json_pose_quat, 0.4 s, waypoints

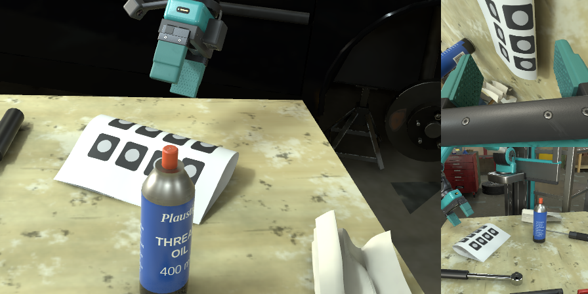R 707 117 103, -17 58 -80, 22 -76 -61, 80. Camera 180 782 524, 47 -71 -53, -80 -59 8
{"arm": {"position": [0.707, 0.117, 0.103], "rotation": [0.316, -0.938, -0.134, 0.046], "gripper": 0.080}}

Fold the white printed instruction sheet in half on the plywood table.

{"arm": {"position": [0.706, 0.118, 0.128], "rotation": [0.263, -0.954, -0.136, 0.037]}}
